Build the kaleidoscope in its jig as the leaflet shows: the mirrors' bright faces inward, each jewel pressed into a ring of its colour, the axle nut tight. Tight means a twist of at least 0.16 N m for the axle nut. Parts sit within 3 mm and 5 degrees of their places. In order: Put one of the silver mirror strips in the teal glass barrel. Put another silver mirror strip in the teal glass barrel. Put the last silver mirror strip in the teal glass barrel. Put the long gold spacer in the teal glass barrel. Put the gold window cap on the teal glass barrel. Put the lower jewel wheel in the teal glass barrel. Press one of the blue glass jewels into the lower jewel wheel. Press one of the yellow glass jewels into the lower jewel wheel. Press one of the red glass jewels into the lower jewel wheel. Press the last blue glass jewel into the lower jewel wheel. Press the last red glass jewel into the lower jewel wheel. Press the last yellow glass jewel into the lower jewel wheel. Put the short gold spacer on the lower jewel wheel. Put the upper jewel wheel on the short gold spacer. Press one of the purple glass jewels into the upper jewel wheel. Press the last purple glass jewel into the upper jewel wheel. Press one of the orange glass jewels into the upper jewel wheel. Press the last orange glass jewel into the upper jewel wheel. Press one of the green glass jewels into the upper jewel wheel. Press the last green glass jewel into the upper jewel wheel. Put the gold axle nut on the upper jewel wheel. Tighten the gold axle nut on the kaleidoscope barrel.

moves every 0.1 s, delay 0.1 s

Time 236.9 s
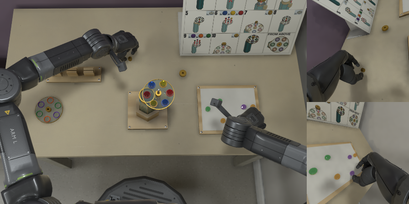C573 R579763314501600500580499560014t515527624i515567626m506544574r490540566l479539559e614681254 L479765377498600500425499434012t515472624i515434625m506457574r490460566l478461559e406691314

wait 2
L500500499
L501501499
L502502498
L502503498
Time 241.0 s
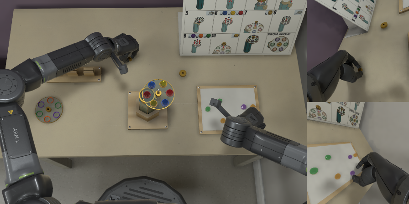C573 R579763314501600500580499560014t515527624i515567626m506544574r490540566l479539559e614681254 L480770377498600500425498434002t515466624i516442625m507456572r490460563l479461557e407693314

Lm500500497
Lm500500497r500500497l500500498
Lm500500497l500500498
hold
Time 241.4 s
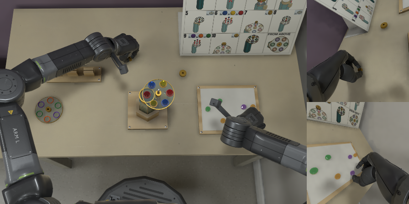C573 R579763314501600500580499560014t515527624i515567626m506544574r490540566l479539559e614681254 L480770377498600500425498434002t515465624i516442625m507456568r490460560l479461554e407693314

Lm500500497r500499498l500499498
hold
L500495499
L500491499t502489496m500499498r500499498l500499499
L500486499
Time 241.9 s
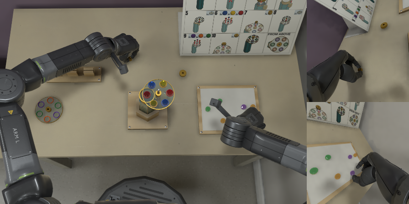C573 R579763314501600500580499560014t515527624i515567626m506544574r490540566l479539559e614681254 L480769377498600500425499434002t515465624i516442625m507456565r490459558l479460552e407692314

L499483498
L500475497500501500500r499498499l500499499
L502468494
L503463491500501500500
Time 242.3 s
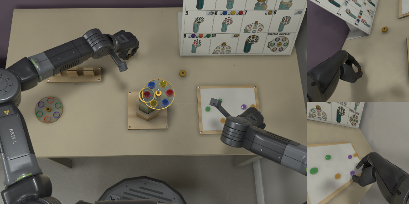C573 R579763314501600500580499560014t515527624i515567626m506544574r490540566l479539559e614681254 L480761376498600500424499435002t515465623i516442625m507455563r490458556l478458551e405688313

L504463488e495480496
L505464486500501500500
L505464486500502500500
L506465485
